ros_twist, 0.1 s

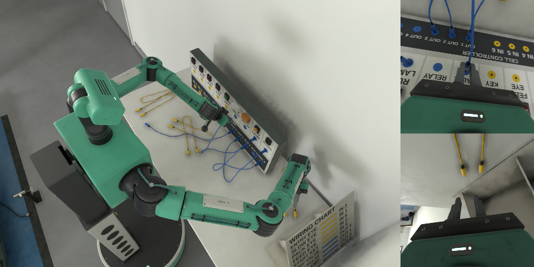R 584 -554 906, -47 -43 -77, 67 -74 0, 30. L 652 -57 993, 63 -8 -77, 14 99 1, 12. Base. Camera -26 -627 2127, 37 43 -82, 77 -64 0

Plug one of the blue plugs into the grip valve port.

right_twist: {linear: {x: 0.000, y: 0.000, z: 0.000}, angular: {x: 0.00, y: 0.00, z: 0.00}}
right_gripper: {position: 0.030}
left_twist: {linear: {x: 0.012, y: -0.006, z: -0.003}, angular: {x: 0.00, y: 0.00, z: 0.00}}
left_gripper: {position: 0.000}
cmd_vel: {linear: {x: 0.000, y: 0.000}, angular: {z: 0.00}}
